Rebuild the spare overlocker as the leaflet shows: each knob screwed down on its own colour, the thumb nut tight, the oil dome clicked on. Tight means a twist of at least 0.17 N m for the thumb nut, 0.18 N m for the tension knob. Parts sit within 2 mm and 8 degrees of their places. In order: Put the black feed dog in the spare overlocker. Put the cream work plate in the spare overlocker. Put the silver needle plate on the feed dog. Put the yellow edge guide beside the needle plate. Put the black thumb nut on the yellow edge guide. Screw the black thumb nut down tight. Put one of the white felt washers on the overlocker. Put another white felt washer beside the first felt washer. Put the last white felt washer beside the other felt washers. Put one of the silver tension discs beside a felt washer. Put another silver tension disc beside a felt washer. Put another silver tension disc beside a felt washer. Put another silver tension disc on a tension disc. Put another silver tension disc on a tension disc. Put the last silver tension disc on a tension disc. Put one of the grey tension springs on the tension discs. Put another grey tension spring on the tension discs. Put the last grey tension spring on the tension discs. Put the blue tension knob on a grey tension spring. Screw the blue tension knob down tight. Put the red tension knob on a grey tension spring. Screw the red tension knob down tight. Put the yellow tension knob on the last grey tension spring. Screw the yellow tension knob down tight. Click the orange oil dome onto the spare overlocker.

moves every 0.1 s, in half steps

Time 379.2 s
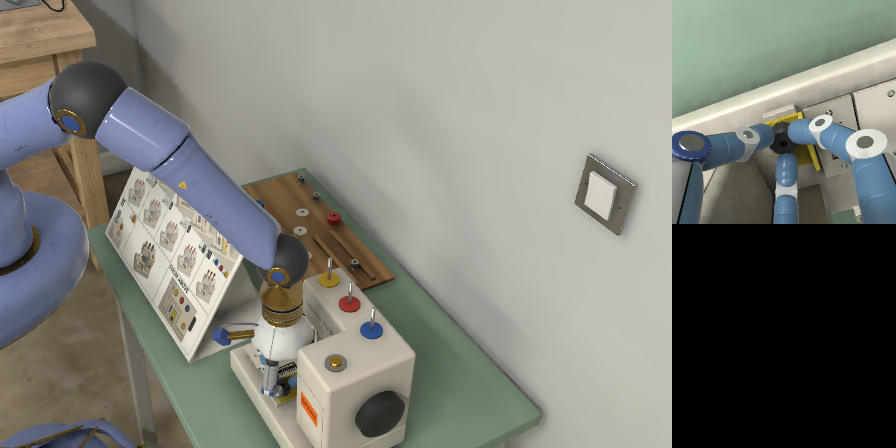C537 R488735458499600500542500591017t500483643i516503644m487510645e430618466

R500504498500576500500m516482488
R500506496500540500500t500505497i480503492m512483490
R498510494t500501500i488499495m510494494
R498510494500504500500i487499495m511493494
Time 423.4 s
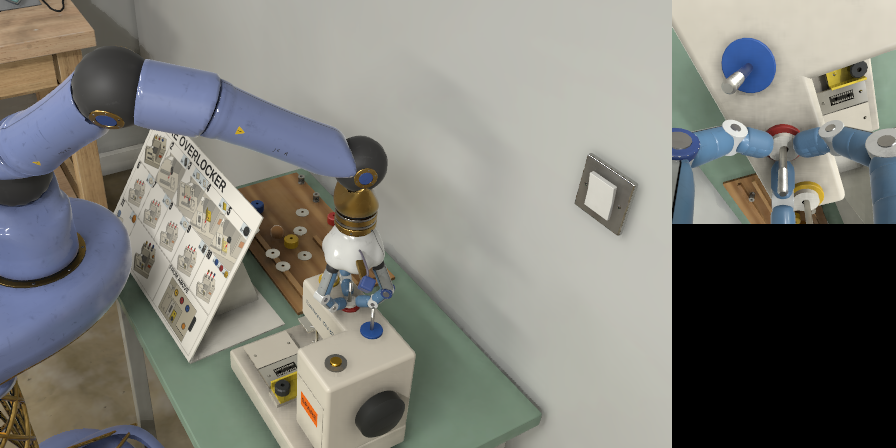C537 R513703469499600499406500534018t500482632i514508633m485508634e439610459

Rt500499500i501501500m499501500
Rt500498500i502502500m498502500
Rt500496500i505503500m495503500
Rt500494500i506503500m494504499
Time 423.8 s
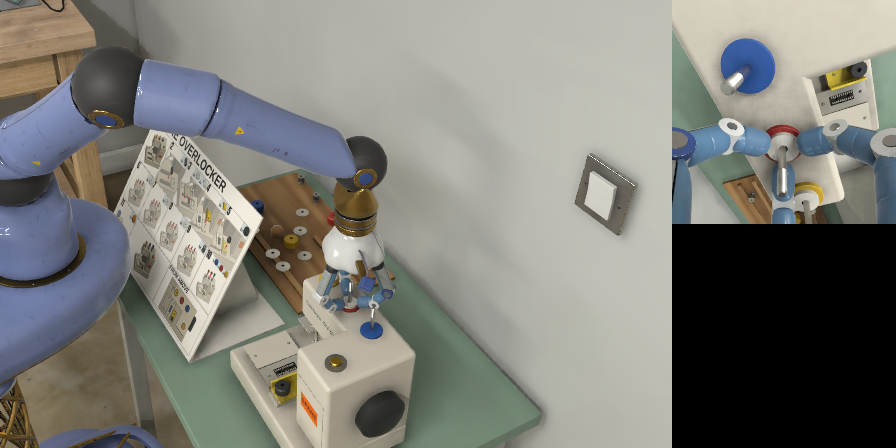C537 R513703469499600499406500534025t500479632i517510633m482510634e439610459

hold
Rm498502499
Ri501501499
hold
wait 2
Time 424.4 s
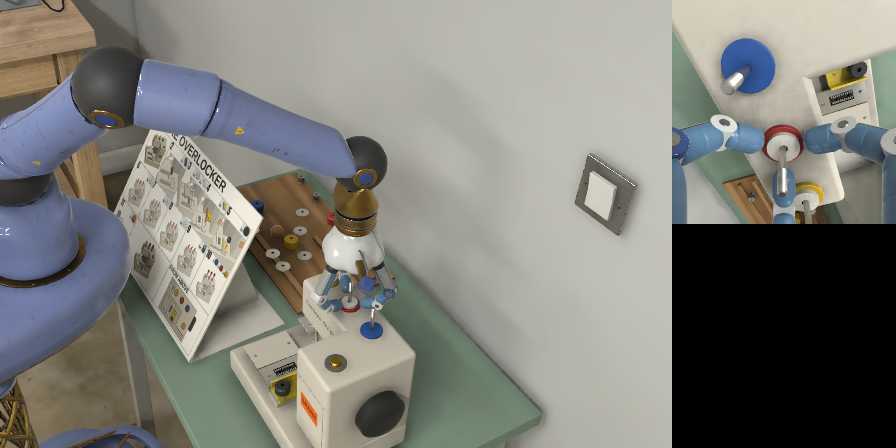C537 R513703469499600499406500534033t500475632i521512632m479512633e439610459

R500466498
R500432498
R494430512500496500500
R487446532500492500500i501500500
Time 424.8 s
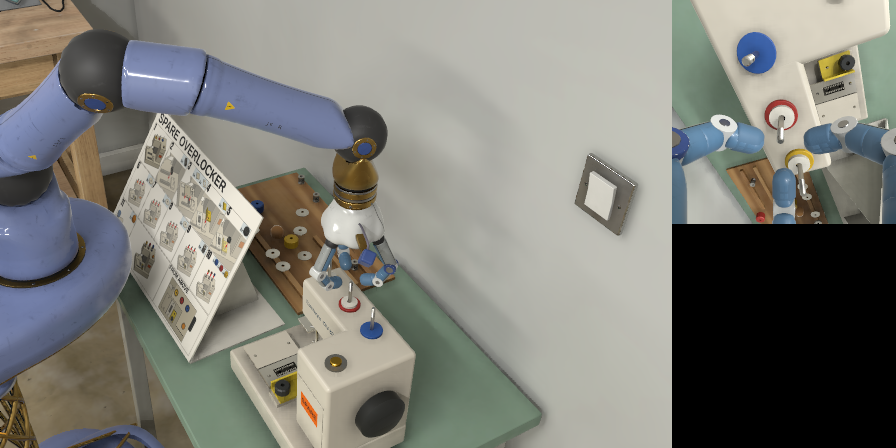C537 R512690471500600499405500532033t500475632i521512632m479512633e436605461

R476470561500488500500
R465494589500484500500
R458514600500484500500e489480526
R458526602500484502500
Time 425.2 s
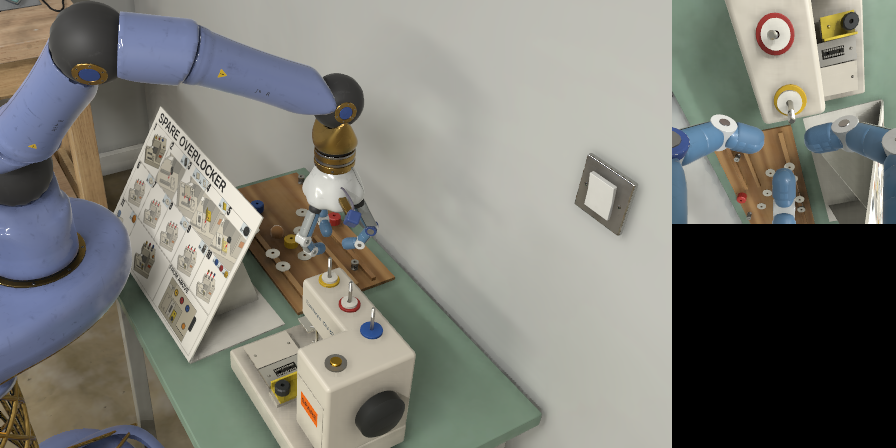C537 R505690490500600499402501521033t500475632i522512632m479512633e432600467

R460532601502484502500
R462536599502484500500
R464538595502484500500
R464540593500484500500
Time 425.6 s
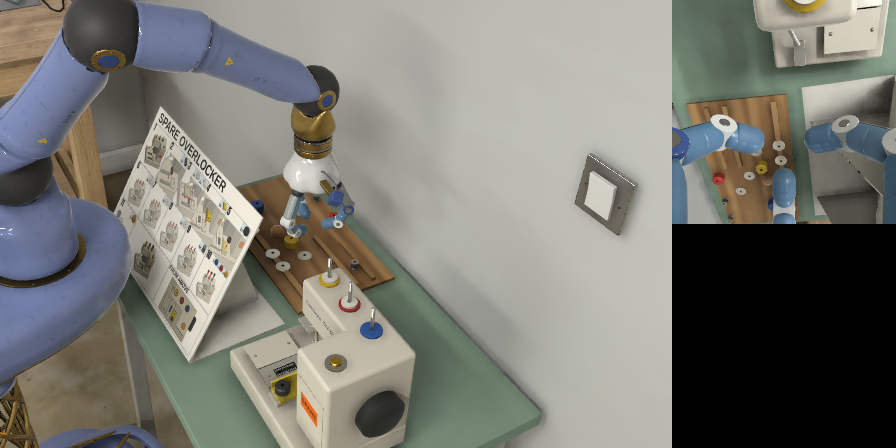C537 R497698512500600499400500509033t500475632i522512632m479512633e435599474

R466542593500484500500
R466544593502486500500
R462544591502488500500
R459544588502490500500
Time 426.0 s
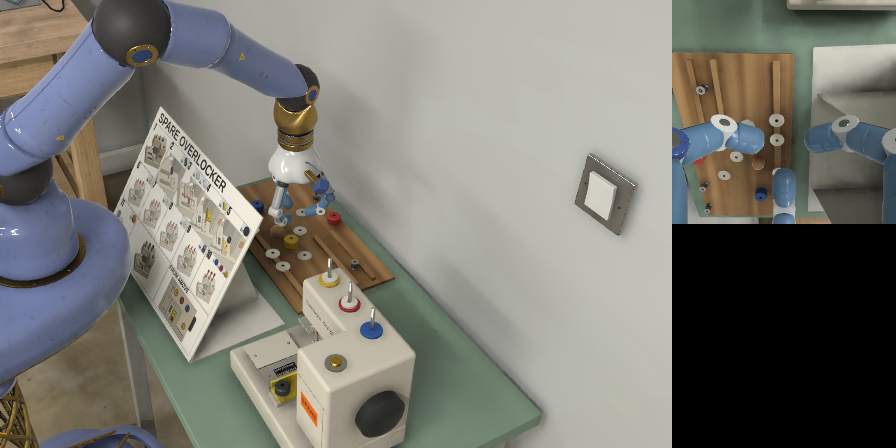C537 R489708532500600499400500499033t500475632i522512632m479512633e441601483

R455546586502490500500
R457546584500488500500
R455546586500488500500
R455548590502490498500e528528559
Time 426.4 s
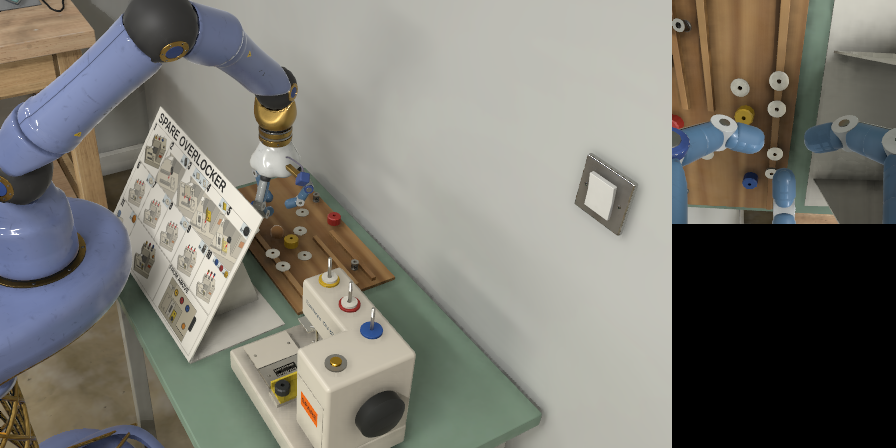C537 R479719551500600499400500490033t500475632i522512632m479512633e447605495

R453548588502490498500
R453548584500490500500
R455550580500490500500
R455554582502488500500
